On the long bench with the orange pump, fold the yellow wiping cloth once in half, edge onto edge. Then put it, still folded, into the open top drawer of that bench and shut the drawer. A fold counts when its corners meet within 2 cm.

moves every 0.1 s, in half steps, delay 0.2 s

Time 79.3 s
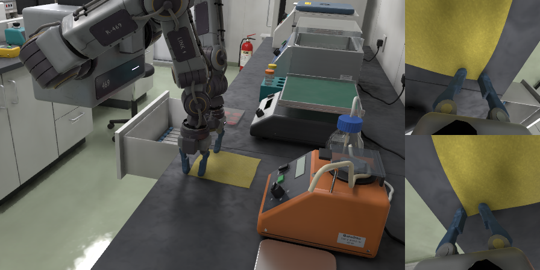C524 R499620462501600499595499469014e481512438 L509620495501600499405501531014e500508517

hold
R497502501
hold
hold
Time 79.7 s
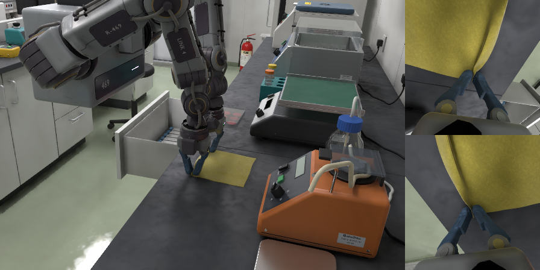C524 R498620463501600499595499469001e482512438 L508620495500600500405501531002e501508517

hold
hold
hold
hold
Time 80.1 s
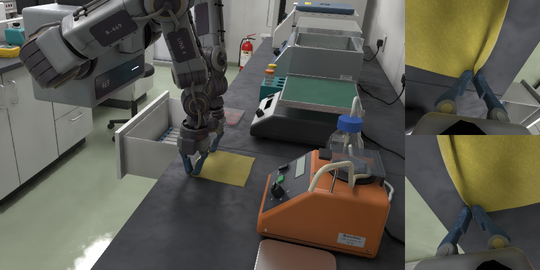C524 R498620463500600500595499469001e482512438 L508620495500600499405501531002e501508517

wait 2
R497498501 L497498503
R490484503 L490484504
R481468505e483476489 L480468507
R468462509 L468462509
R463466511 L463466511
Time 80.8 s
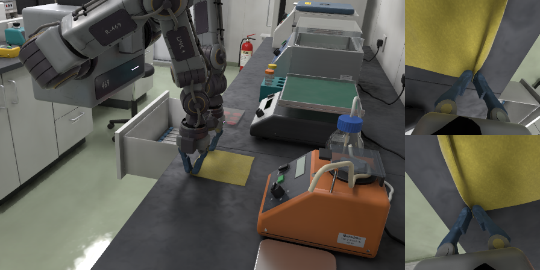C524 R496617463501600500595499469001e480510437 L507617495500600499405500531002e499506518

R473478509 L472478510
hold
hold
hold
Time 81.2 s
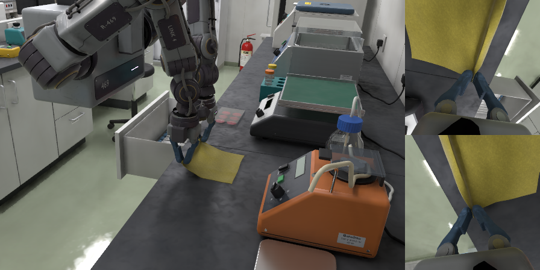C524 R492613465500600500595499469001e477506437 L502613497501600499405501531002e496501520

hold
hold
hold
hold
hold
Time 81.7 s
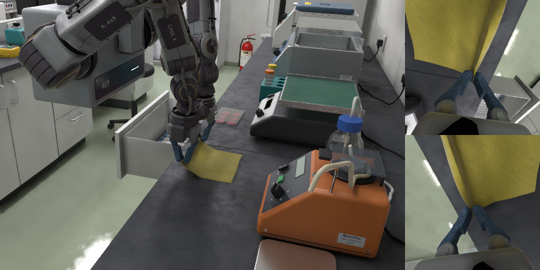C524 R492613465500600500595500469001e477506437 L502613497500600499405501531002e496501520

hold
hold
hold
hold
hold
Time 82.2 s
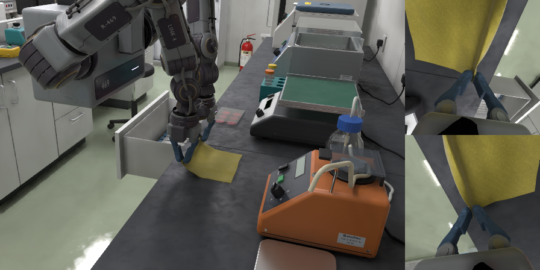C524 R492613465500600500595500469001e477506437 L502613497500600500405500531002e496501520

R510490496503498508500 L508490497503498508500
R525482491506494517500 L519482490505496515500
R543474483509492527500 L536474484509494527500
R556472479511494532500 L548474483510494534500
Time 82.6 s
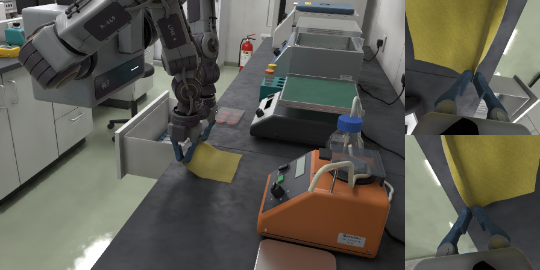C524 R493611464496600501595504470001e477506435 L503611496496600501405496530002e496501521

R562478480511496537500 L557478482510494539500
R564488480511498537500 L561488483510498539500
R564504480508498533500 L563504482510500534500
R563518482508500529500 L563518482509500527500
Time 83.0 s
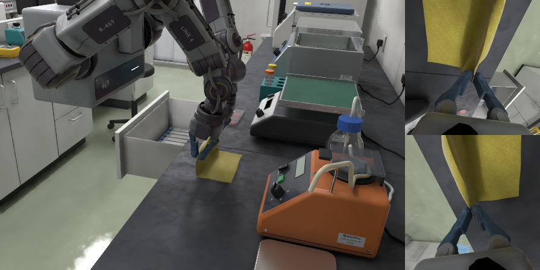C524 R504607460475597507593526474001e480510432 L513607493475597507407474526002e502506523

R558530484506500522500 L559530483507500520500
R553538487505500515500 L553538485505500515500
R544540487 L544540487
R534536490 L533536492
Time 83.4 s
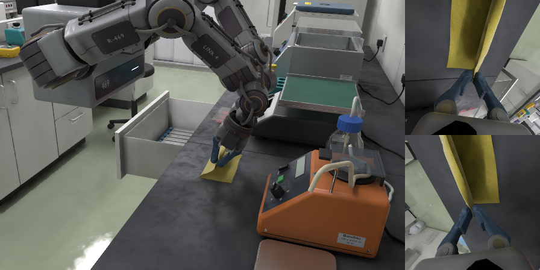C524 R514611457460591511588541476001e487522436 L523611490460591511412459524002e509519519

R519524495 L519524495
R510514497
hold
hold
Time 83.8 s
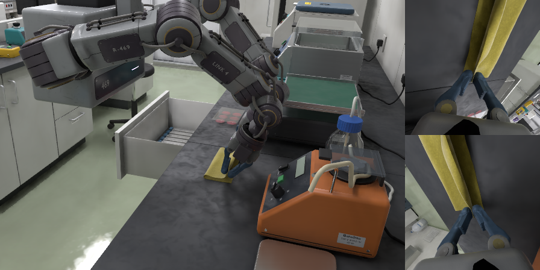C524 R519616456459591511587542476001e489528438 L528616489459591511413458524002e511525517

hold
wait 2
R500500500499500502520 L500500500500500500520
hold
hold
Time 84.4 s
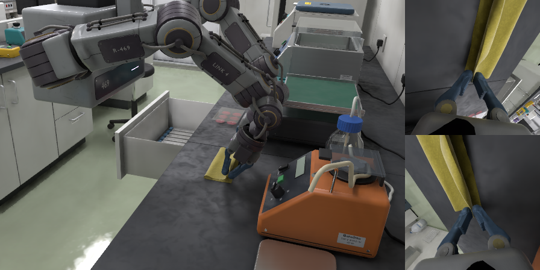C524 R519616456459591511587542476001e489528438 L528616489459591511413458524003e511525517

hold
hold
hold
hold
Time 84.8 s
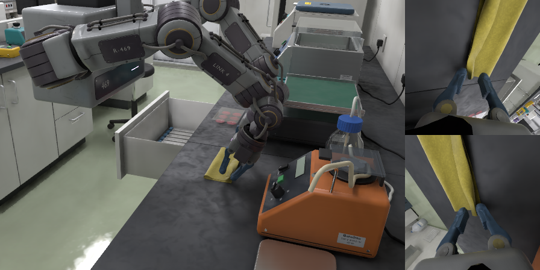C524 R519616456459590511587543476021e489529439 L528616489459591511413458524022e511525517

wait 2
R507492499499500493500 L508494497498500495500
R517484496496500483500 L517484494495500485500
R517468496492500471500 L517468496491500473500
R505454498489500463500 L504454500489500463500
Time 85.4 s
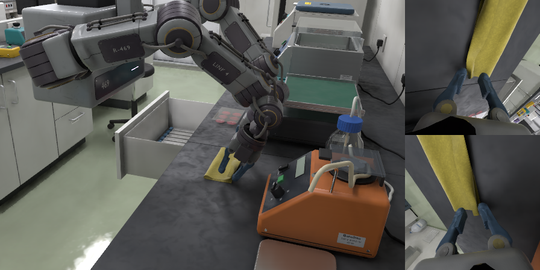C524 R520615456462592510589539475021e488527438 L529615489462592510411461525022e510524517

R474454505488500459500 L474456511489500457500
R439468512489500457500 L442470522487500456500
R425484515490500461500e452426479 L428484525490500461500e449422525
R429492515492500471500 L433492523492500471500e460444519
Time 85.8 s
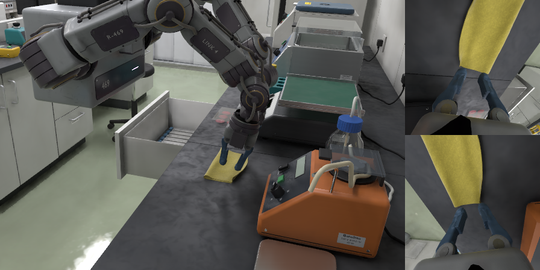C524 R517608456486599504595515473021e482512436 L526608490486599504405486526022e503509520

R455494510494500483500 L457494517496500483500e475468509
R479496504
R493500501499498497500 L494500504499500497500
hold
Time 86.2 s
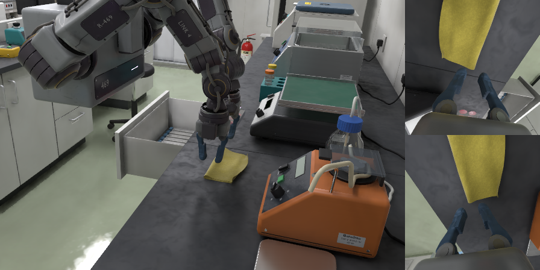C524 R508607458500600500596500473021e477505434 L517607493500600500404500527022e497501522

hold
R497522501500504500500 L504522501500504500500
R497544503500508500500 L505544504500506500500
R497558503 L505556504
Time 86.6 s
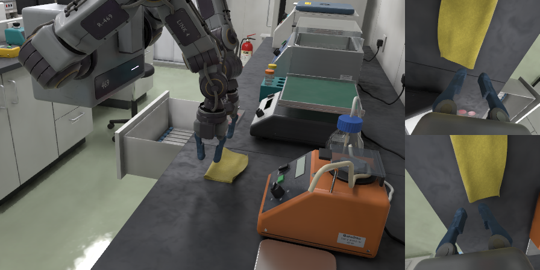C524 R507608458500600500596500473021e477505434 L517608493500600499404500527022e498502522

R497556501 L503554503500504500500
R498544499 L502544501
R498532499 L499534502
R500518500
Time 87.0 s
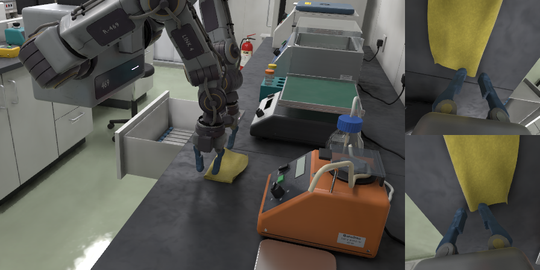C524 R507618459500600500595500470021e482512436 L518618494500600500405500530022e502508519

L500508500
hold
hold
R500506500501500503479 L497506501502500501479
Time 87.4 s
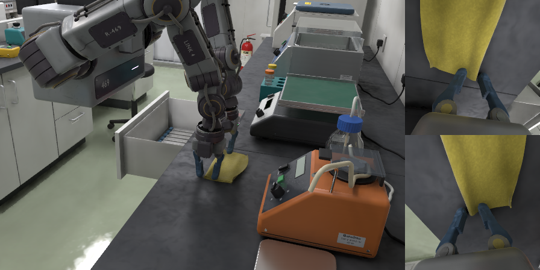C524 R507619459501600500595499470021e482513436 L518619494500600499405501530021e503509518

hold
hold
hold
R493504501
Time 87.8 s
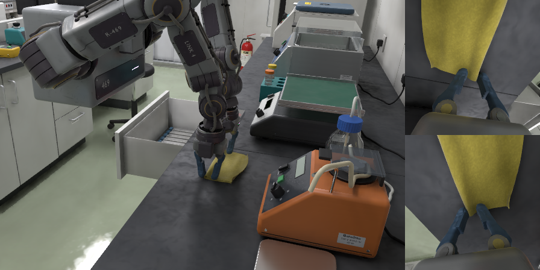C524 R508619458500600500595500470007e483514436 L518619494501600500405501530012e502510518

L497504501
hold
hold
hold
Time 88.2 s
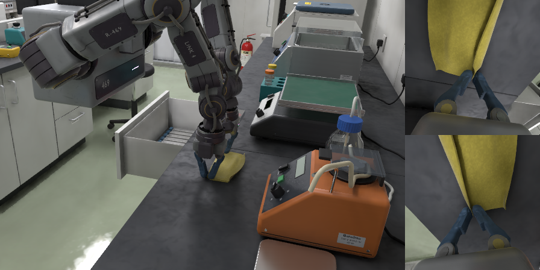C524 R507620459500600500595500470001e483514436 L518620494500600500405500530002e503510518

hold
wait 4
R497500501 L497500501
R498482499 L500482500
R501462498 L503460499
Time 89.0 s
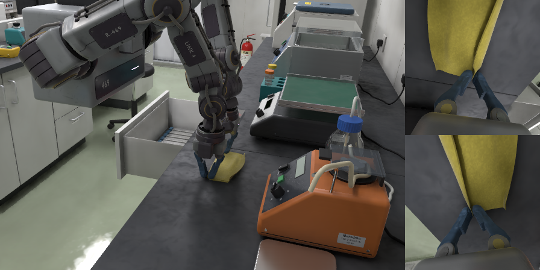C524 R507620459500600500595500470001e483514436 L518620494500600500405500530002e503510518

R505440498 L507438499
R505428498 L505426498
R496422500500498500500 L492420503500498500500
R479418504 L475418507
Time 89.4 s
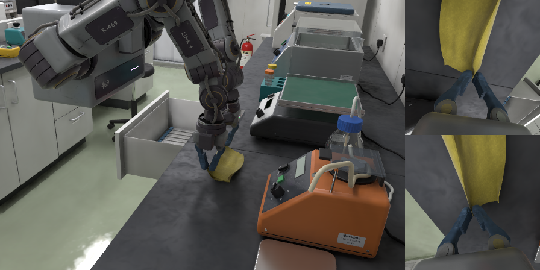C524 R508611458500600500595500470001e478507435 L519611494500600500405500530002e499503521

R461418510500496500500 L454418512499496502500
R449422514499496502500 L444422516501496503500
R451434515499496502500e447458487 L447436515501496503500
R461452510499496502500 L458454513502496501500
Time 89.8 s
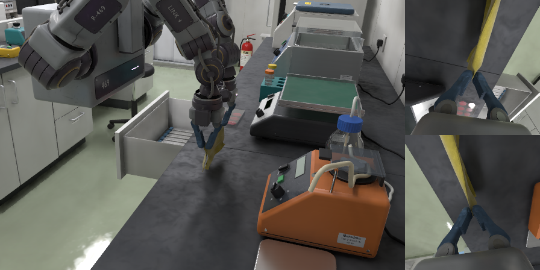C524 R502596460501600500596499472001e469497433 L512596495501600499404501528002e489493528

R478472506 L475474507
R490488503
R497496501
hold
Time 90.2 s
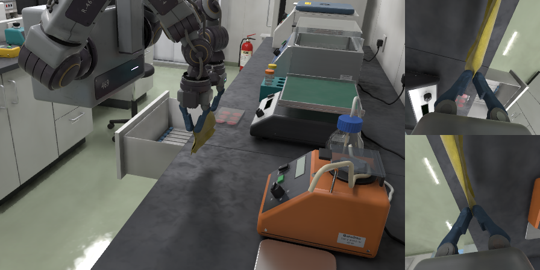C524 R497590461500600500597500474001e463493431 L507590497500600500404500526002e483488532

hold
hold
hold
hold
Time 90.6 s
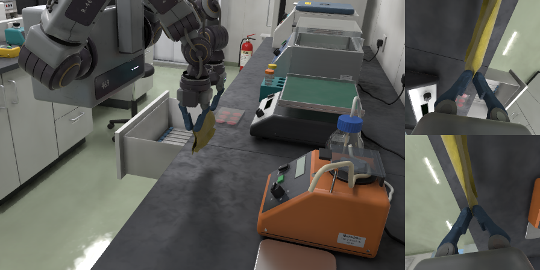C524 R497590461500600500597500474001e463493431 L507590497500600500404500526002e483488532

hold
hold
hold
hold
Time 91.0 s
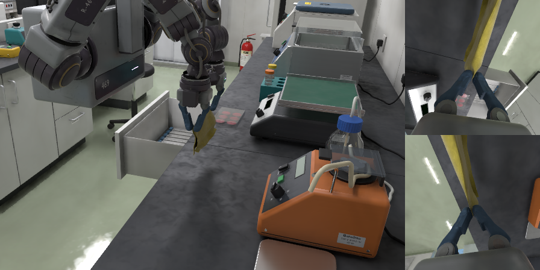C524 R497590461500600500597500474001e463493431 L507590497500600500404500526002e484488532

hold
hold
hold
hold
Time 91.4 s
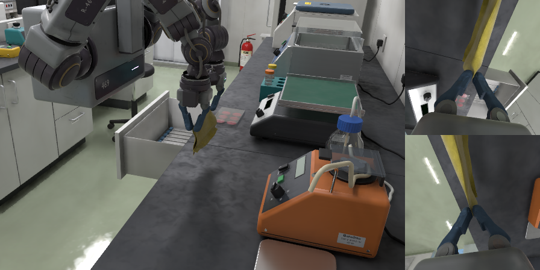C524 R497590461500600500597500474001e463493431 L507590497500600500404500526002e484488532

hold
hold
hold
B500501500
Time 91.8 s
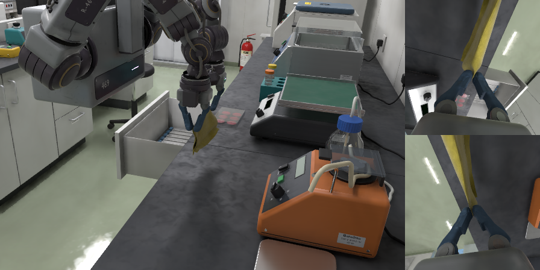C524 R497590461500600500597500474001e463493431 L507590497500600500404500526002e484488532

B497504500
B493510500
B489517500
L499500504 B485524500
